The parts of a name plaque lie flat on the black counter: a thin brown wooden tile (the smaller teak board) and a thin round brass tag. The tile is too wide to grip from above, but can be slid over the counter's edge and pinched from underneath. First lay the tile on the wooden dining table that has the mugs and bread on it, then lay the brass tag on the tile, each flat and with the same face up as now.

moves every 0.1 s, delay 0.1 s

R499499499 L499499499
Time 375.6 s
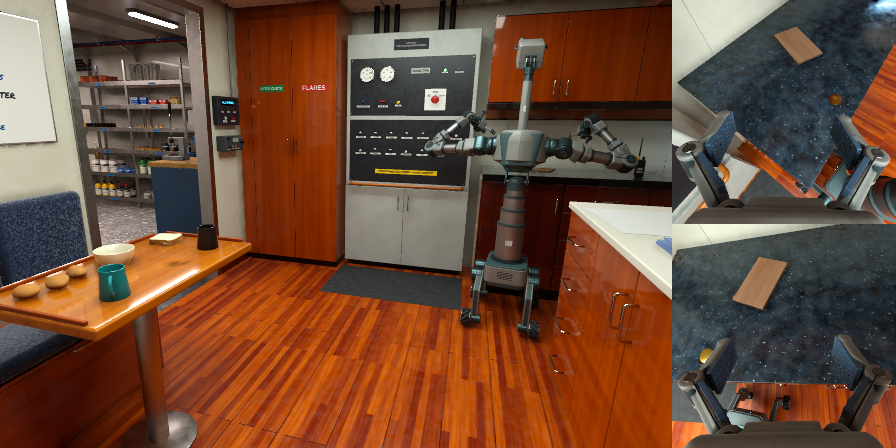C515 R892534924514558580596513474096e916561837 L770524981581551529531505405096e669551965

R499495499 L499495499e500497500
R499488498e499487495 L499488498e499489499
R499480497e498478492 L499480498e499481497
R499474497e498472492 L498474498501500500500e500477498
R499472499e499468492 L499472498e501476500
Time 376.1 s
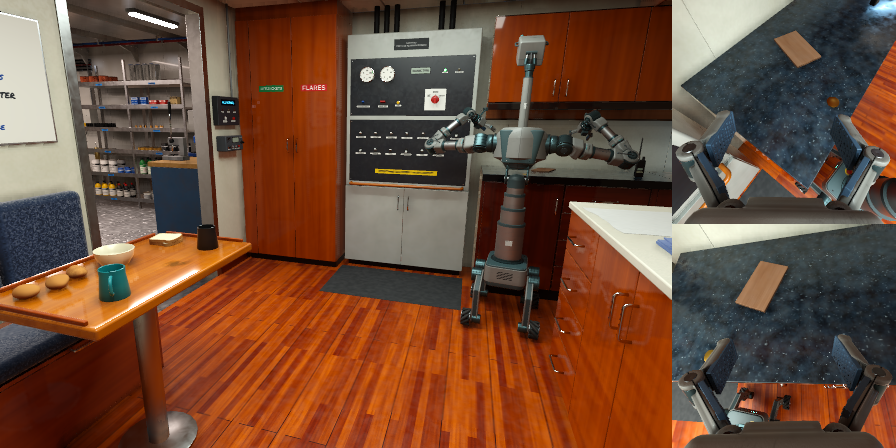C515 R892526923514558580596513474096e916552834 L770516980581551529531506405096e668544964

R500474500e499469492 L500474499500500500500e502476500
R500478500e498475494 L500478500e500478498
R499484500e498484498 L500484500e497482496
R499492499e499493499 Le498490497
Re500499498
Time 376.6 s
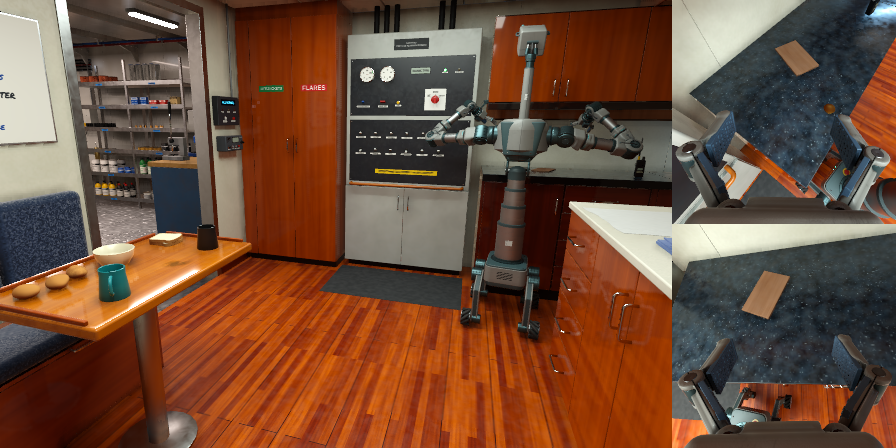C515 R892517924514558580596513474096e915541832 L770507980581551529531506405096e668533963

R500499500
hold
L499498499
hold
B498498504
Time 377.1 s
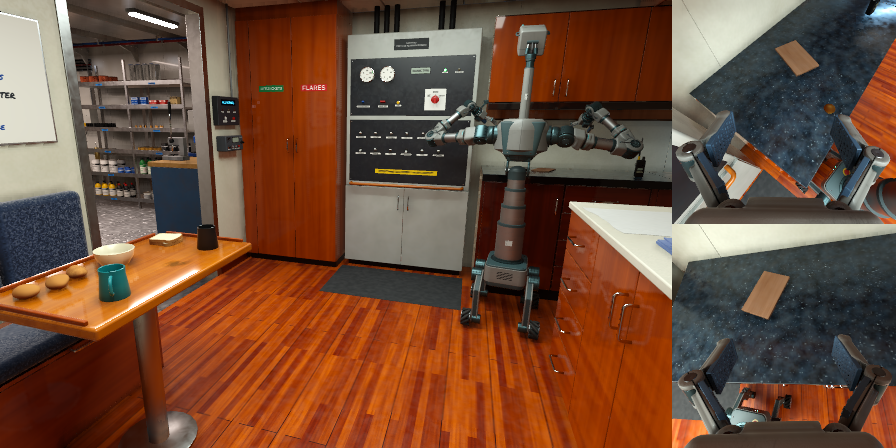C515 R892517924514558580596513474096e915540831 L770507980581551529531506405096e668533963

B495493512
B492487520
L502497496500500500500 B489481529
B485475538
B482470546
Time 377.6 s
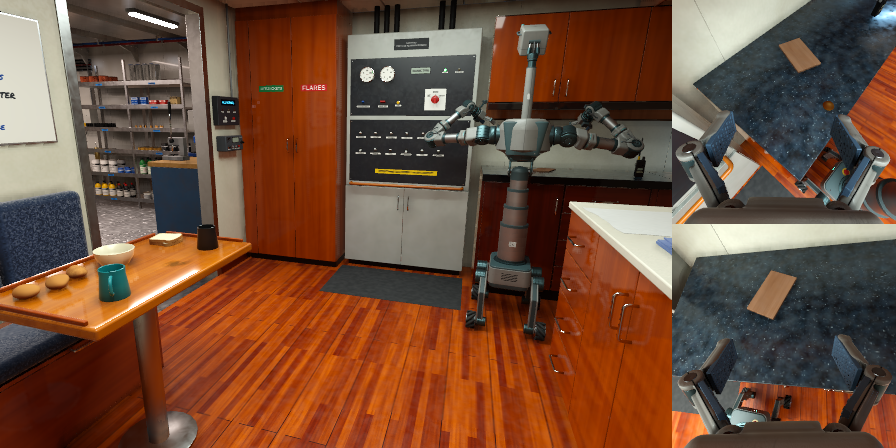C515 R891517927507559581598513483096e923541836 L764508972578551536539505408096e666533946

B480466553
B478463560
B476459566
B474455571
B472452575
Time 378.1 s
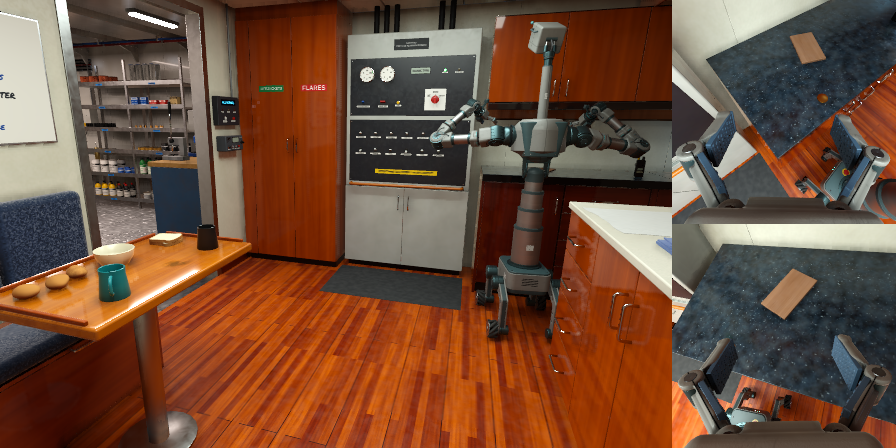C515 R890517932488559580599513505096e942541851 L757507947568551553559505420096e666533899

B471450578
B471448580
B470447582
B470447582
B471448581
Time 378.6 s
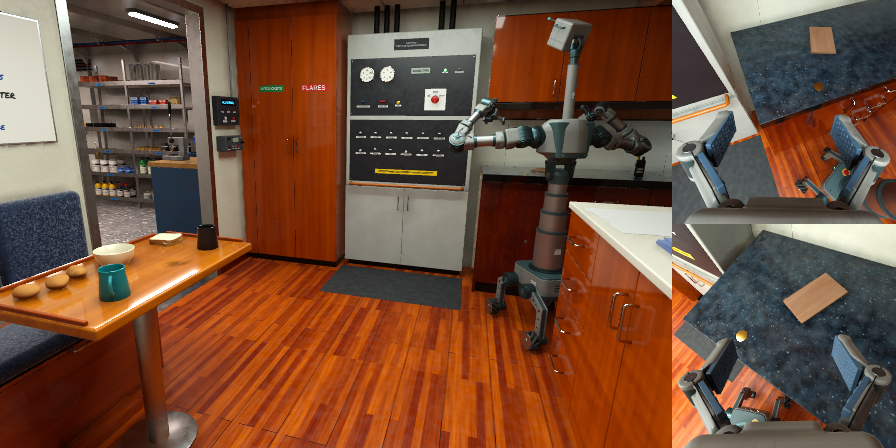C515 R888517938464559573593513535096e961541877 L756507912549551571581505441096e683533839

B472449579
B472451577
B473454573
B475457568
B477460562
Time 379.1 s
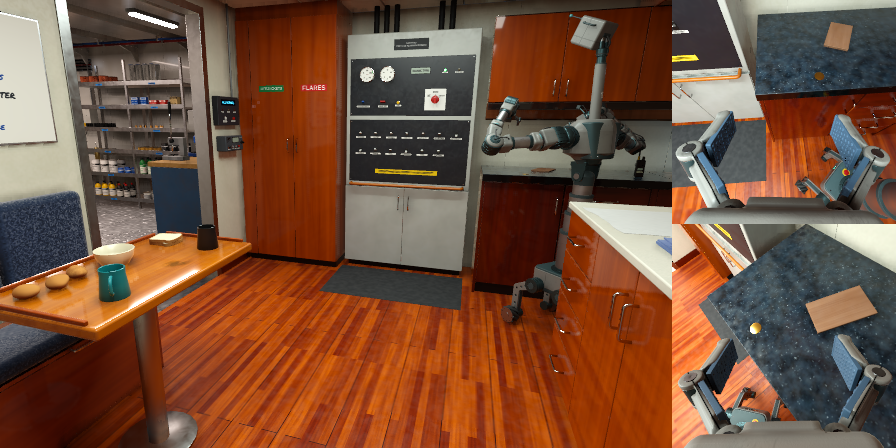C515 R883517943445558560579513560096e971540904 L764507881527551582594505466096e715533790

B479464556
B482469549
B484474541
B487479533
B491485525
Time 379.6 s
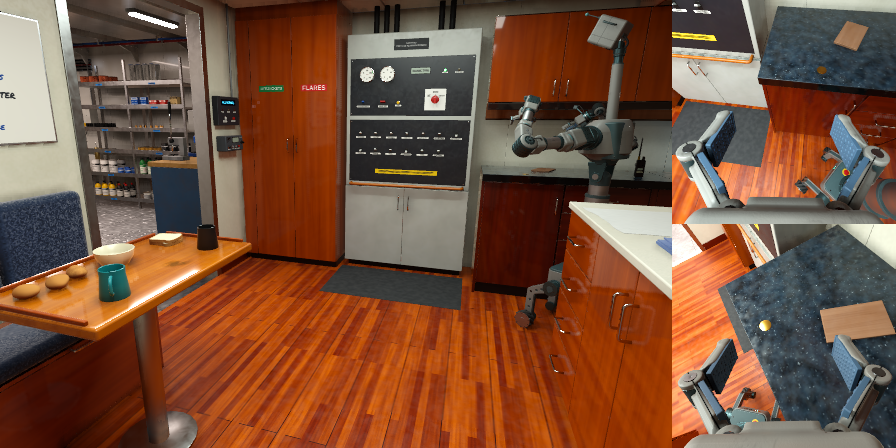C515 R881517946436558549568513572096e973540923 L774507865512551585598505483096e741533765

B494491516
hold
hold
hold
hold
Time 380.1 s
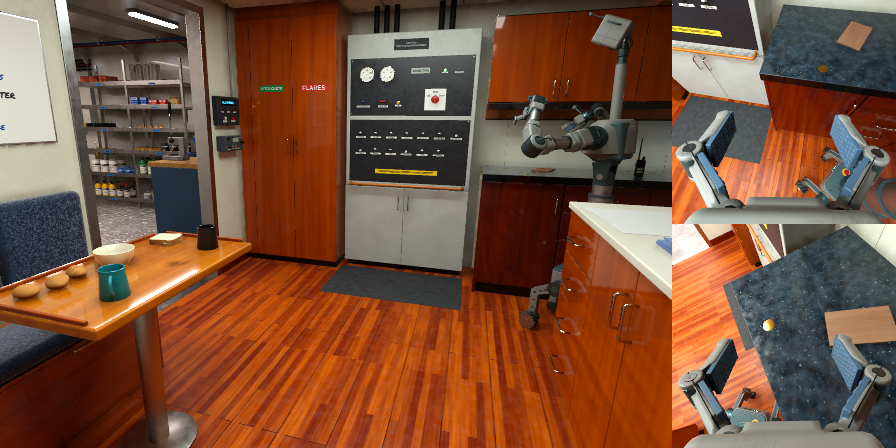C515 R879517946434558548566513574096e973539926 L774507861509551585599505486096e745533761

hold
hold
hold
hold
hold
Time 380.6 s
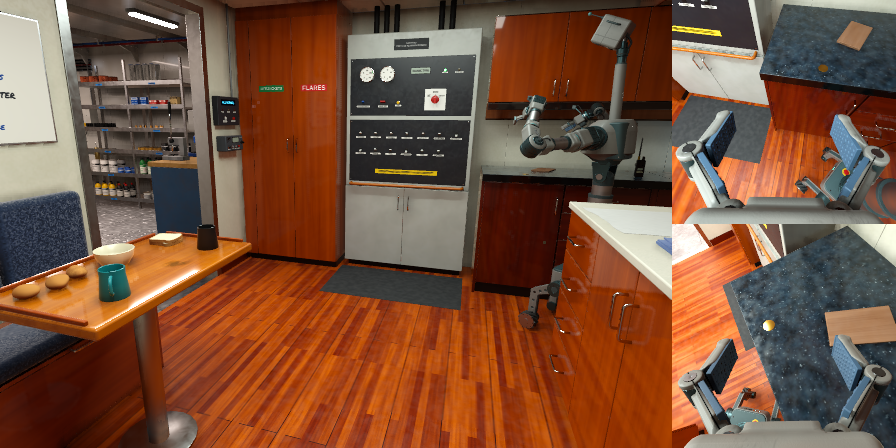C515 R879517946434558548566513574096e972540926 L775507862510551585599505486096e745533762

hold
R499501507499502499500 L501509510502505503500
R497505516497504497500 L502519522504510507500
R496508523496506496500 L502526530505513509500
R496509526495507497468 L503529532506514509500
R497511527495507497500 L505531531507514510500
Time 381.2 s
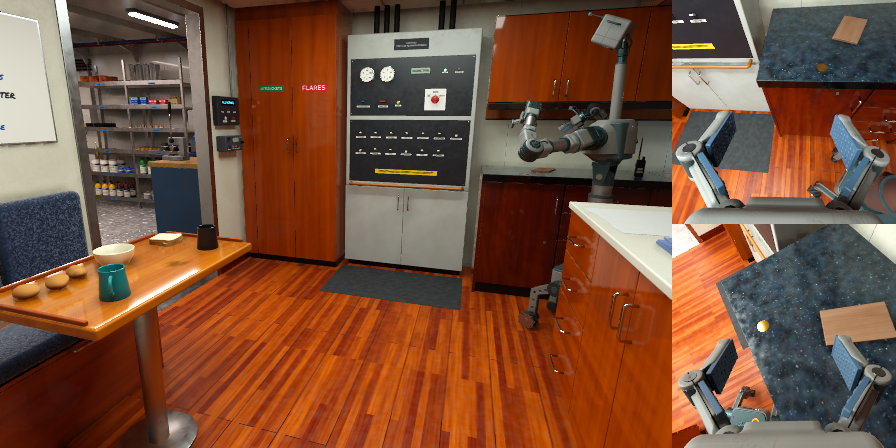C515 R878520954440564549571513569096e975531925 L775516872518548586594516471096e745543769

R496512528495507496500 L507533529508513511460
R495515528495508495500 L510535528509512511460
R496517528495508495500 L512537527510512511460
R497518526495508495500 L514537525511511512462
R498518525496507495500 L516538522511510512500
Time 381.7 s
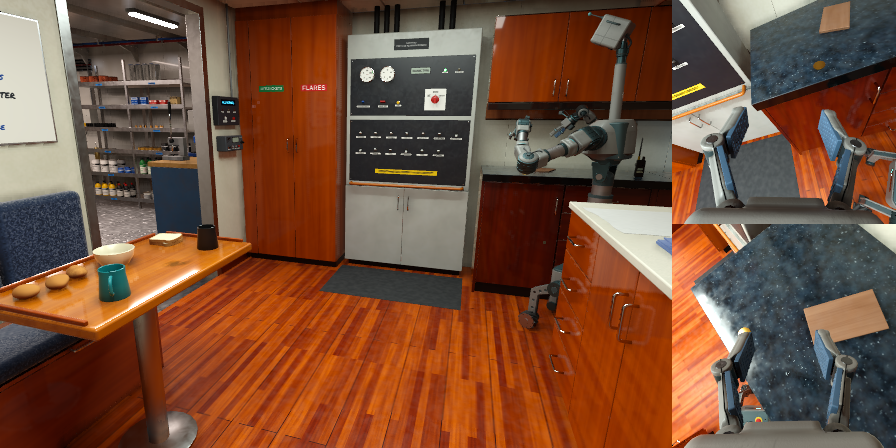C515 R875529970452573549581514557064e963537933 L780536888530539587580540454054e749560776

R498519525496507496500 L519538520511510512500
R499520525495508496500 L522539519511509512500
R500520525495508495500 L524539517512507512500
R502521524496508495500 L526538514513507513500
R504522523496508496500 L529537512513507513500
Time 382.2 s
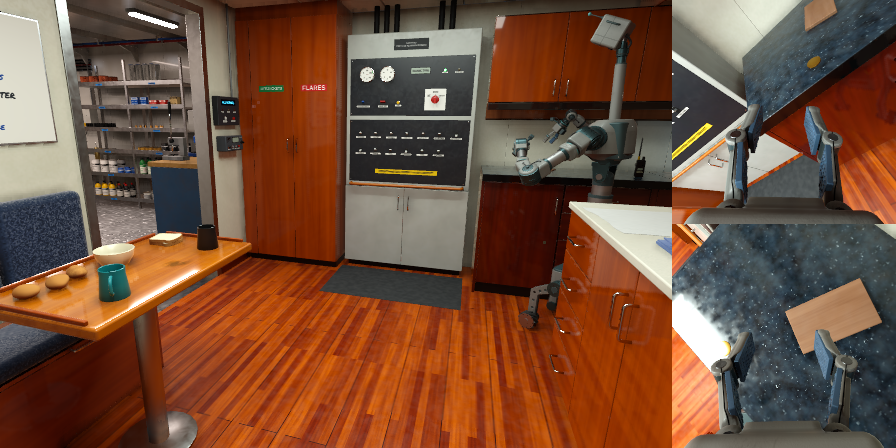C515 R874540984466581547589512545064e954542937 L791557900537529588560566454046e757575780

R505522522495507496500 L531536510513506513500
R507522522495507495500 L532534507512504513500
R508521522495508495500 L534532505512503513500
R510520522496508495500 L535529504513502513500
R512520521496507496500 L536526502513502513500
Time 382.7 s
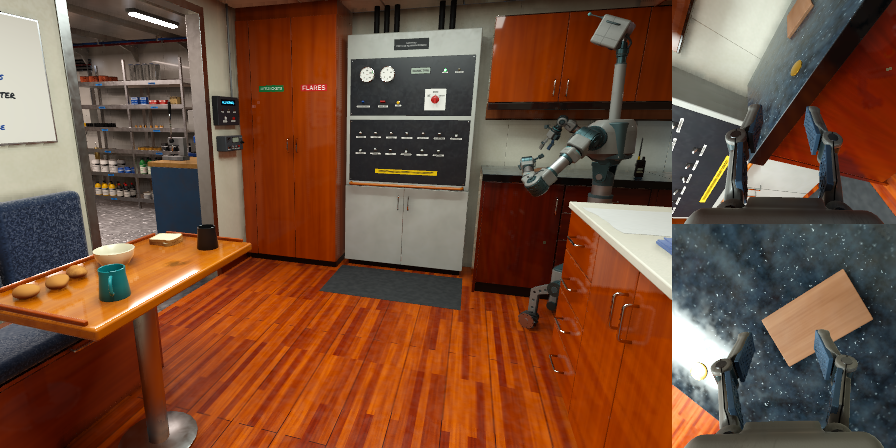C515 R878553997479588542595508531064e949544939 L808577905539517590536587468046e770589781

R515519520496507496500 L538523500513501514500
R516516519496507496500 L539521498513500514500
R516514517496507496500 L540518497512500513500
R515512515496506496500 L538514496512499513500e542523496
R513508512497505497500 L533510496511498512500e544520494
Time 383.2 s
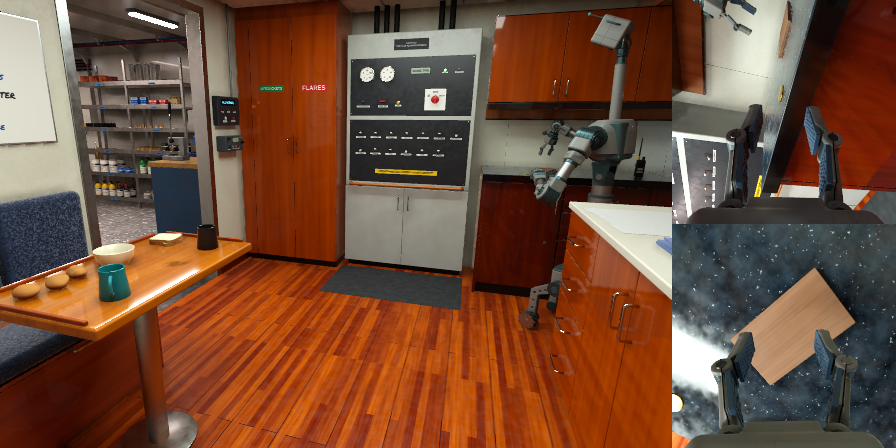C515 R886563999491593536598503518064e945545940 L829589906537505593512599490046e789602779

R510506509498503497500 L527508496508498510500e536514495
R505502504500502498500 L515503497504499505500e519507498
R501499500 L505500498501500501500e506502500
Le499500502
L499499498
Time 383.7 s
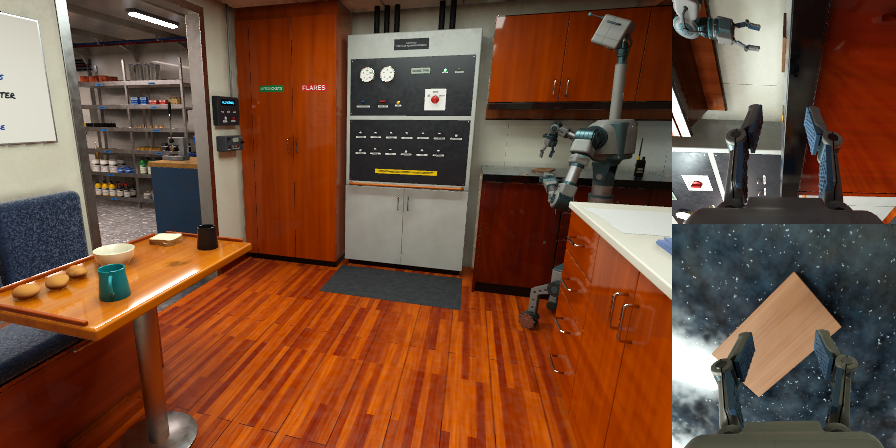C515 R889566999495594534599500514064e944545940 L839592905535500594500600500046e799606777

hold
hold
hold
R500497498
R500496497 L499497498
hold
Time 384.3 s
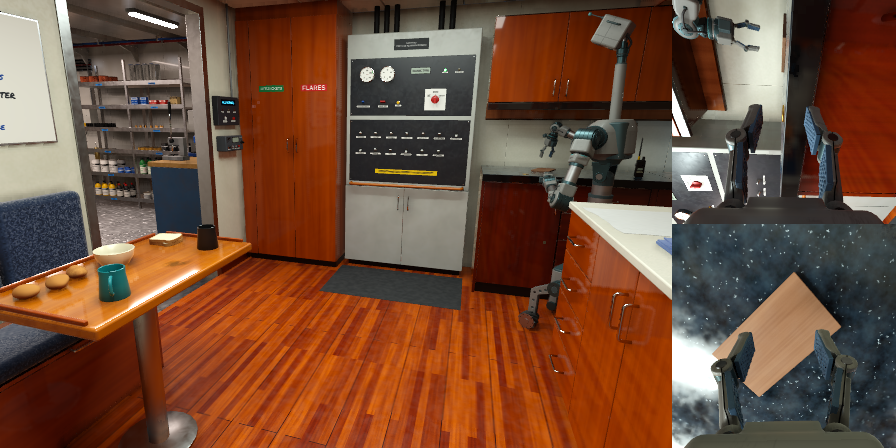C515 R889566999495594534599500514064e944544940 L838592905535500594500600500046e798605777

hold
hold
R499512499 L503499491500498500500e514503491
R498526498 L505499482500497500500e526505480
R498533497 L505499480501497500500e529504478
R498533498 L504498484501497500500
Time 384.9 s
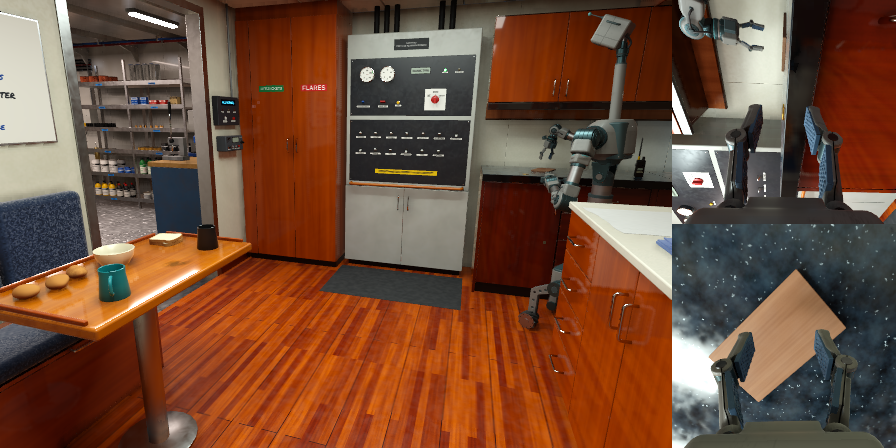C515 R889573999496594534599500514064e945548939 L840592900533500595500600500046e807607770

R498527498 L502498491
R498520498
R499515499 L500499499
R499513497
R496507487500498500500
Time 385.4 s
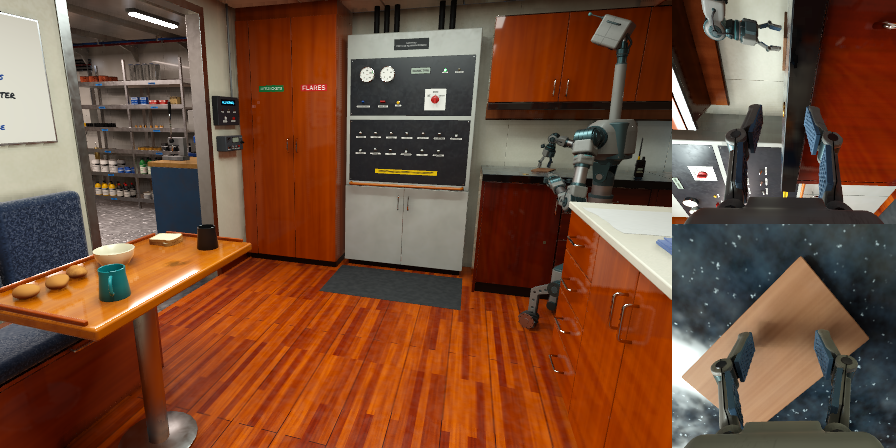C515 R888587999496594534599500514064e946552938 L841592897531500595500600500046e810607767

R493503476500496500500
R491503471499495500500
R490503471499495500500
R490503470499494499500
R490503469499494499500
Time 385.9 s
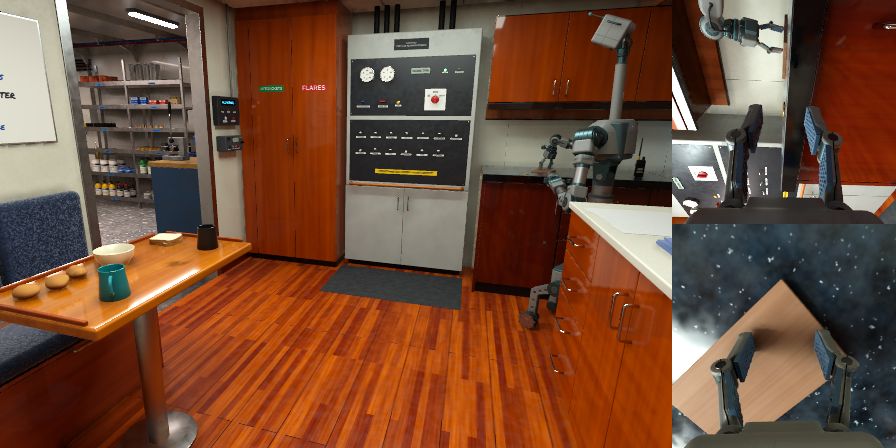C515 R884587999492593535598500521065e952553935 L841592897531500595500600500046e810607768

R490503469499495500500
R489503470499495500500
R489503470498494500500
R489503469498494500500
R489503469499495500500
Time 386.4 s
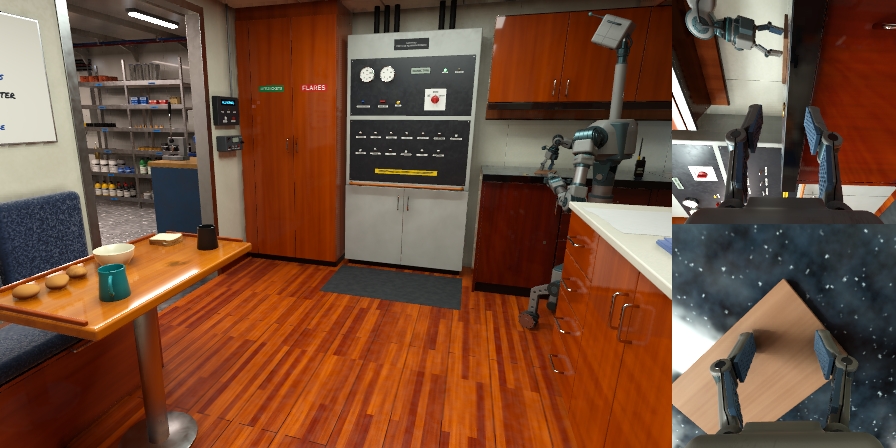C515 R878587985489594534595500531064e955553933 L841592897531500595500600500046e810607768

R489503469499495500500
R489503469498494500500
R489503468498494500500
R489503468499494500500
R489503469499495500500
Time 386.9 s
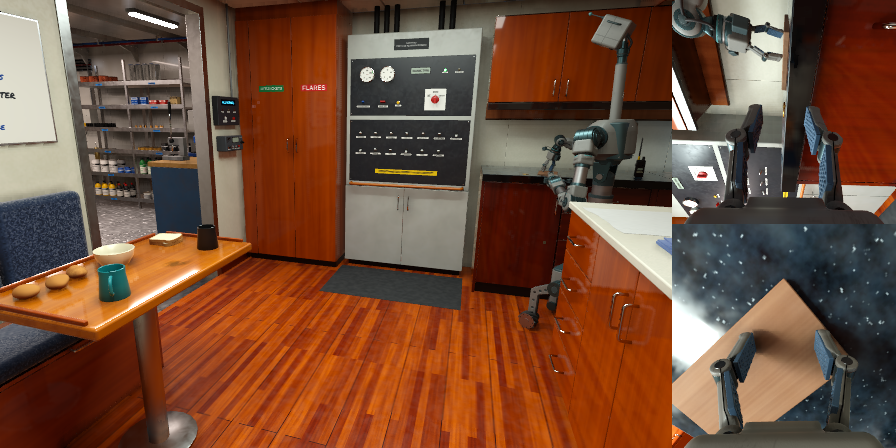C515 R873587969486594533592500540065e955555932 L841592897531500595500600500046e810607768

R489503469499495500500
R489503469498494500500
R489503469498494500500
R489503468499494500500
R489503468499494500500
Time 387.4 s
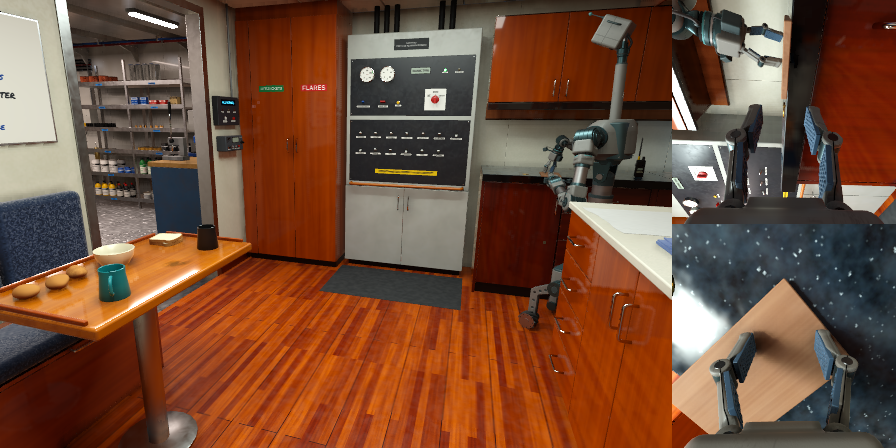C515 R867587954483594531588499548065e952557933 L841592897531500595500600500046e810607768

R489503469498495500500
R490503471498495500500
R491501474499495500500
R494493483
R497482493e494492506
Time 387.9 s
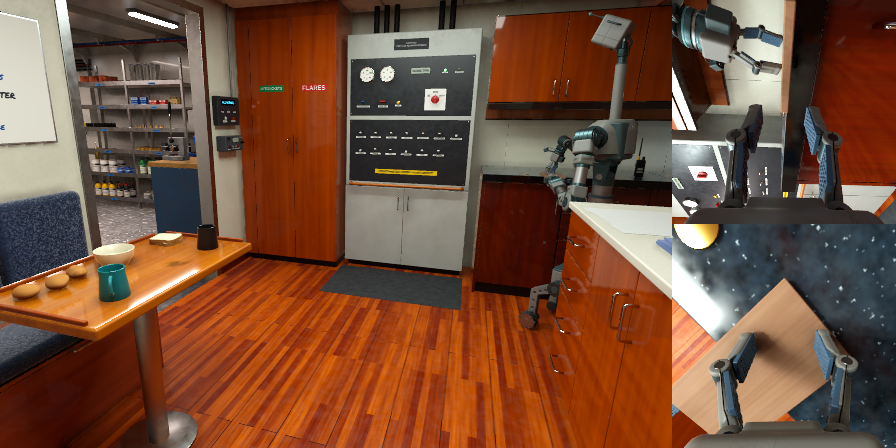C515 R862587940481594529583499556064e947561933 L841592897531500595500600500046e810607768

R496473499e494480511
R493470501e491474514
R489468504e487472515
R487467505e484472514
R488471504e485476511
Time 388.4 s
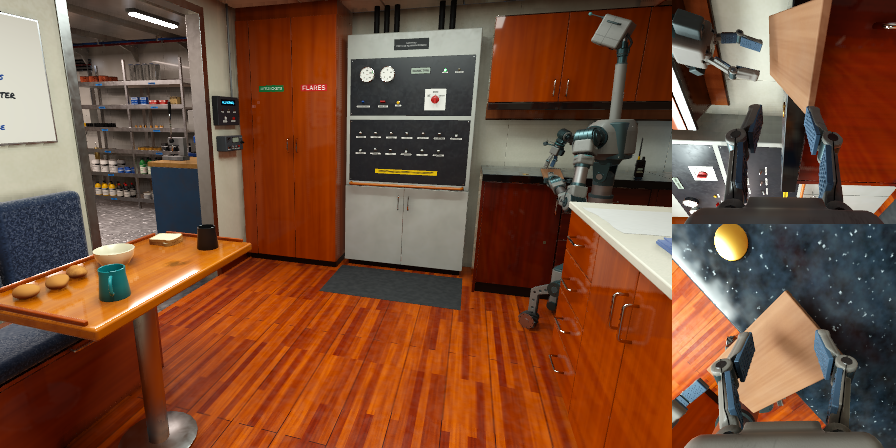C515 R858573941481594529583500556064e941548941 L841592897531500595500600500046e810607768

R490478503e491480508
R495488501e496488504
hold
hold
hold
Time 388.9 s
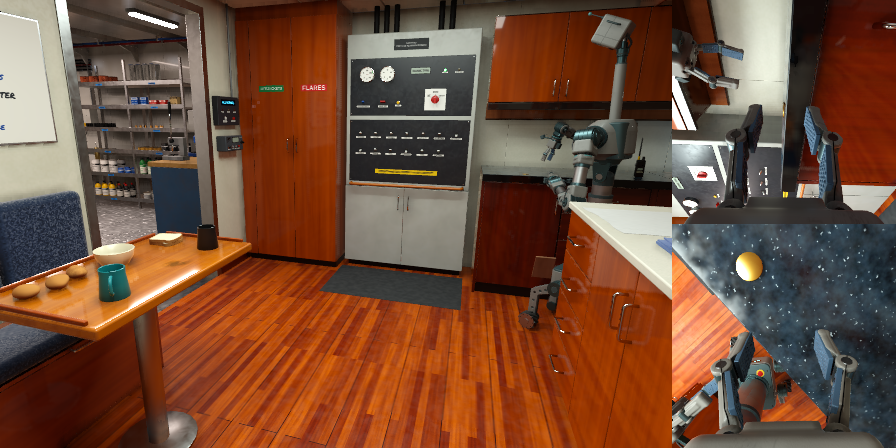C515 R855565943481594528583500556064e938542943 L841592897531500595500600500046e810607768

hold
hold
hold
hold
hold
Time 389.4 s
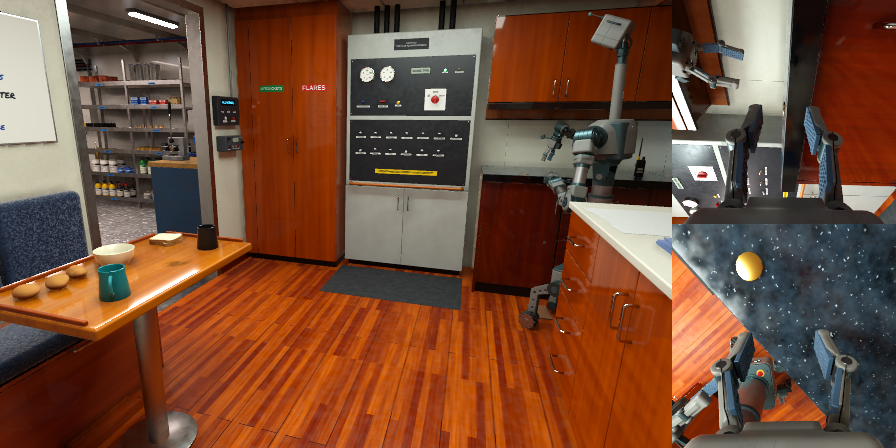C515 R855566943481594528583500556064e939542943 L841592897531500595500600500046e810607768

R499499498 B500501498
B500503491
B500507481
B501511470
B501515461
B501519452
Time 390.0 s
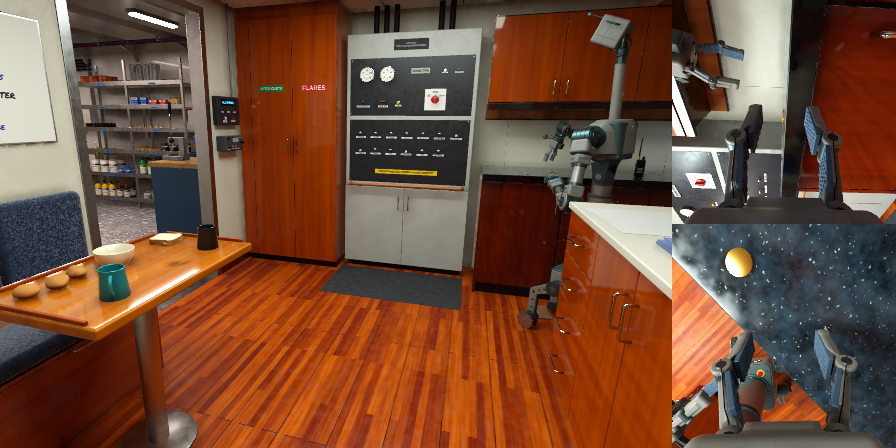C515 R861566942483594530587500550064e944542935 L844592897537500593500600500046e802606771

B501522444
B502524437
B502526431
B503528426
B503529423
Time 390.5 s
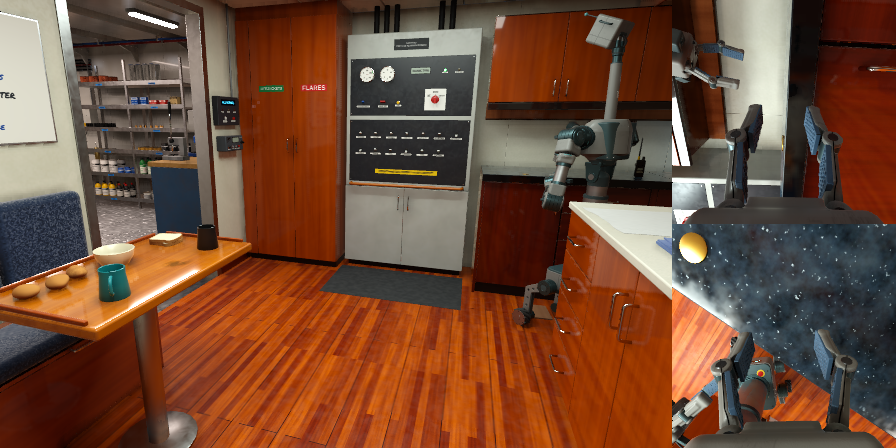C515 R878566935490594533596500529064e959542908 L851592896557500582500600500046e781606783

B503530421
B503530420
B503530420
B502529422
B502528425
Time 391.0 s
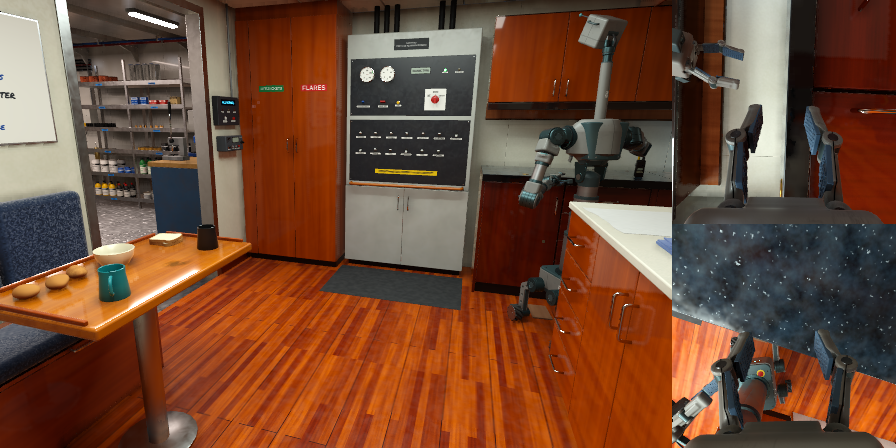C515 R898566922500594534600500499064e967542872 L860592893579500561500600500046e760607806

B503526430
B502524436
R500499500 B501522443
B501519451
B501515460
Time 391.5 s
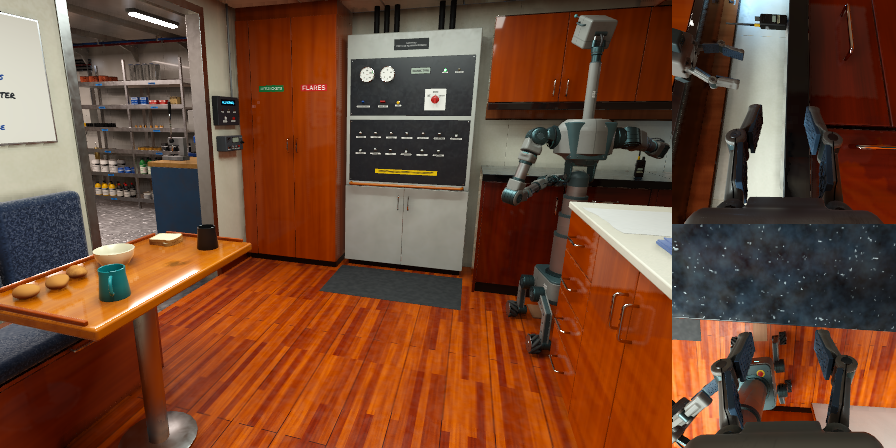C515 R911566907509594533597500475064e966542842 L867592888592500540500600500046e750607826

B501512469
B501508479
B500504490
hold
hold
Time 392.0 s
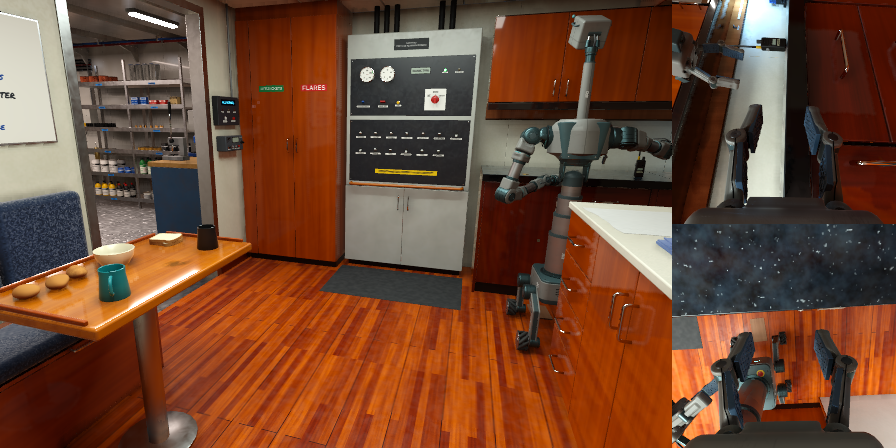C515 R914566901512594532594500467064e964542834 L869592886595500532500600500046e747607833

hold
hold
hold
hold
hold
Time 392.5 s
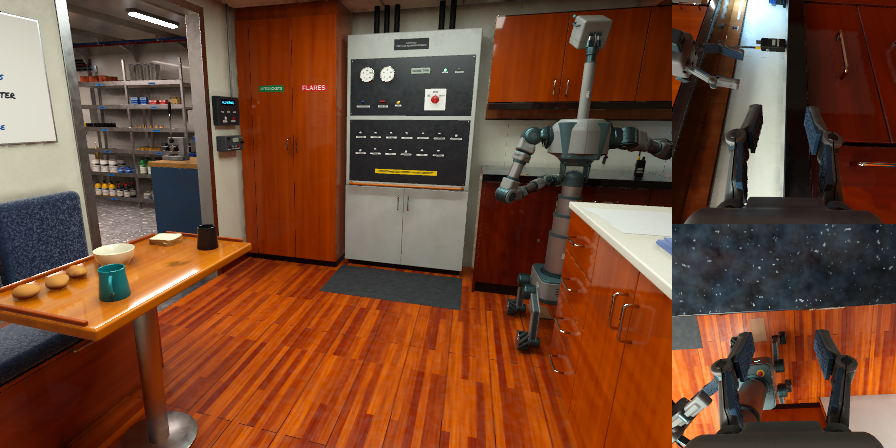C515 R915566901511594532594500467064e964542834 L869592886595500532500600500046e747607833

L499498499499500499500
L499498499497501498500
L500498498494501496500
L500498498491501494500
L500497498488502493500
L500496499485502491500
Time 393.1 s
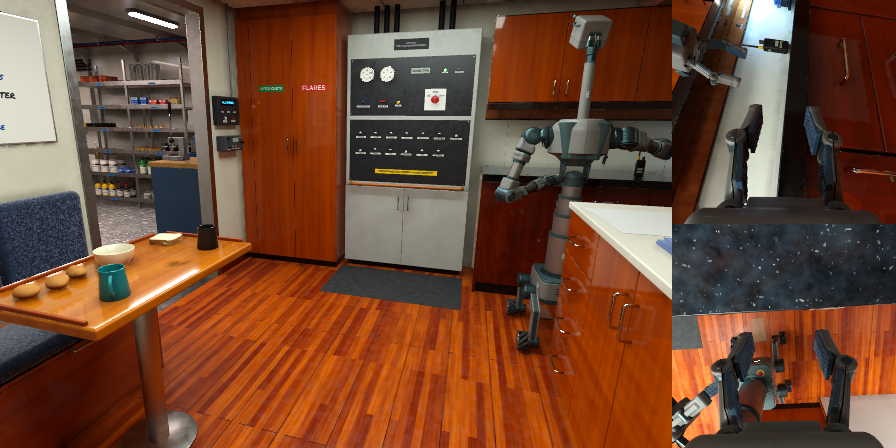C515 R915566901511594532594500467064e964542835 L870592885595497531507599489046e747606834

L500497500481502489500
L499498502478502488500
L498498504476502487500
L497500507473501486500
L495503511470500486500
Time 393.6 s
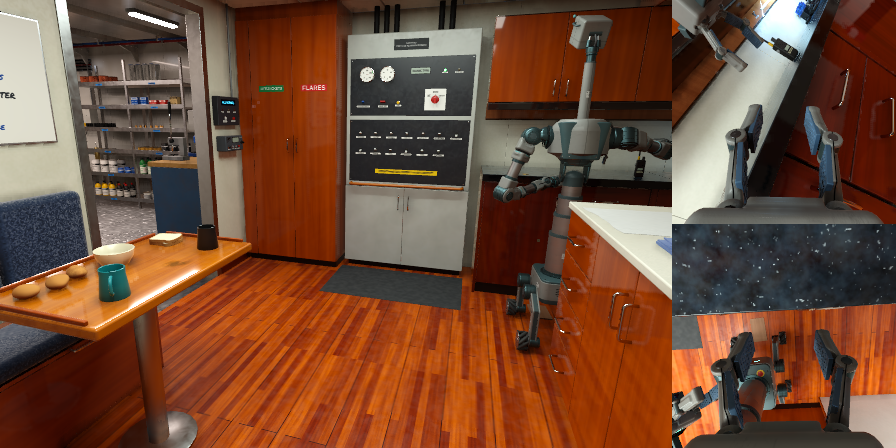C515 R915566901511594532594500467064e964542835 L870591887594488531526583451046e745606839

L494505515467499485500
L493510518465497485500e498498509
L491515522463496486500e498498509
L489521525461494486500e497498510
L487528526459492487500e497498510
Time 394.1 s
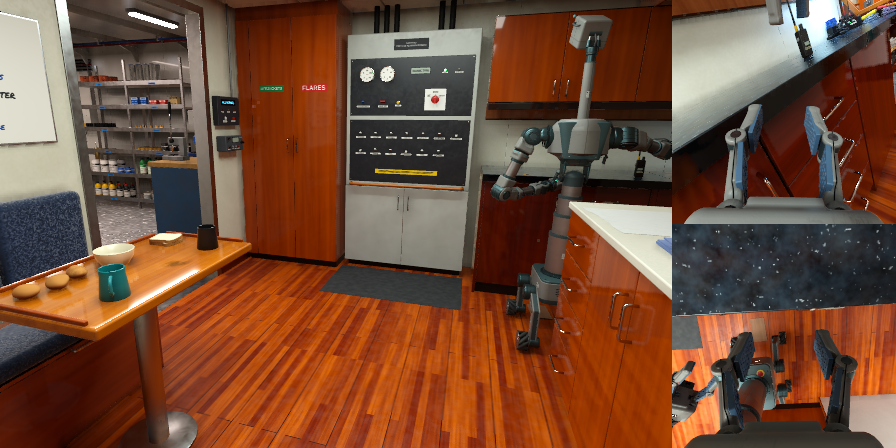C515 R915566901511594532594500467064e964542834 L866597897589487544546527415046e743604844

L485535527458491488500e496497510
L482541527457489489500e496496511
L479547524457486490500e496496513
L477553520457484492500e496496514
L475557516457483494500e496495514
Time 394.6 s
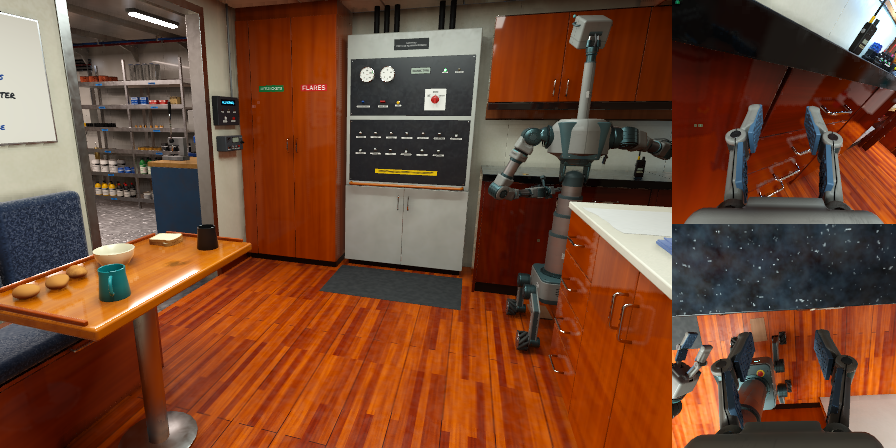C515 R915566901511594532594500467064e964542834 L857619911577511563560451437046e741603849

L473558510457482496500e496495514
L470559504458481497500e496495514
L468558497460480499500e496495513
L467554492462479501500e497494513
L466551486464479502500e497494512
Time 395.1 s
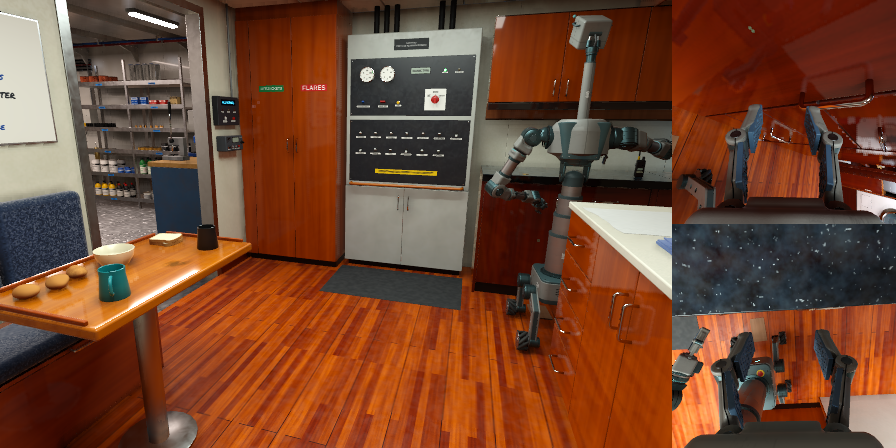C515 R915566901511594532594500467064e964542834 L842651914556557561564424512046e739600855

L466546481466480503500e497495512
L468540478467481504500e497496511
L470534476470482505500e498496511
L472527475473483506500e498495510
L474522474475484506500e499495509
